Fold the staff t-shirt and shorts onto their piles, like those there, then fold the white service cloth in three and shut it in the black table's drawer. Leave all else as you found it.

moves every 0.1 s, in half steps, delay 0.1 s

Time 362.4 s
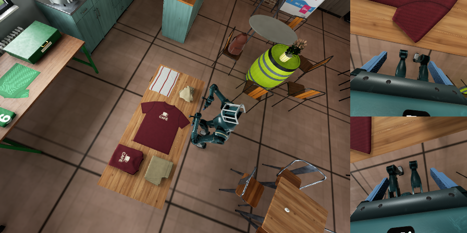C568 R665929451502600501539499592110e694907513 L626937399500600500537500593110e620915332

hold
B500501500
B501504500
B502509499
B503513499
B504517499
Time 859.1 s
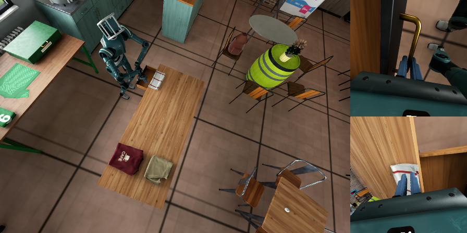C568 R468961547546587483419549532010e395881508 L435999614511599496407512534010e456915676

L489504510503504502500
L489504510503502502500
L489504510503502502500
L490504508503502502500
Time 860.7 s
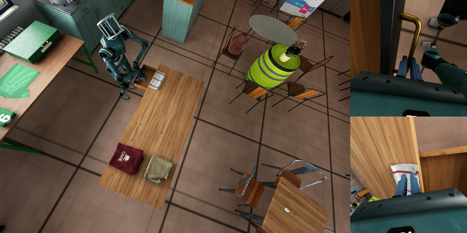C568 R468961547546587483419549532010e395881508 L425999618505600498406505535010e455917677

L492502509
hold
hold
hold
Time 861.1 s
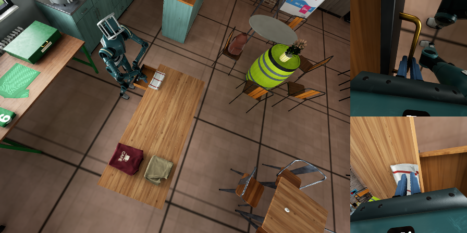C568 R468961547546587483419549532010e395881508 L423999619503600499406503534010e455917677

L500500500500500500500
hold
hold
hold
L500500500
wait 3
L500500500500500500507
hold
L501500498500500500515
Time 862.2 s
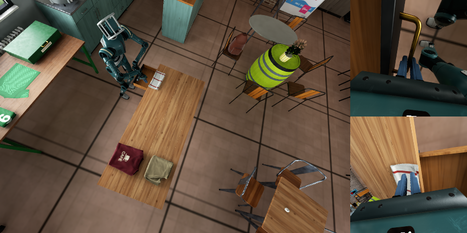C568 R468961547546587483419549532010e395881508 L423999619503600499406503534010e455917677

L503500499500500500510
L504500498500500500509
hold
hold
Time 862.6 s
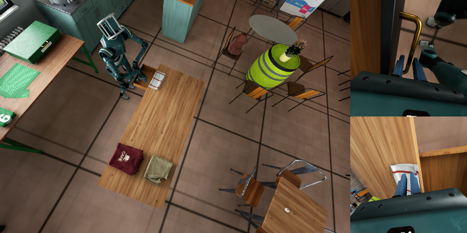C568 R468961547546587483419549532010e395881508 L423999619503600500406503534027e455917677

hold
L501498498
R502498501 L502484501501504498500
R506496502 L502466501
R512492500 L502444501499502497500
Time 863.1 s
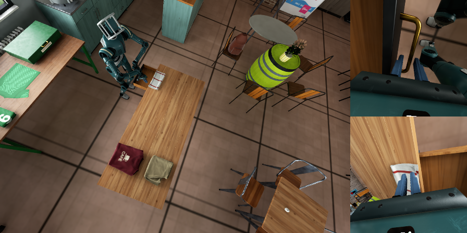C568 R468960547546587483419549532010e396881508 L423999619504600500407503536028e455917677

R515488502 L503424499499500497503
R517486504 L510416499499500494500
R515486502500500500503 L520416498498500492493
R516486501 L536416499496500491500e526446512
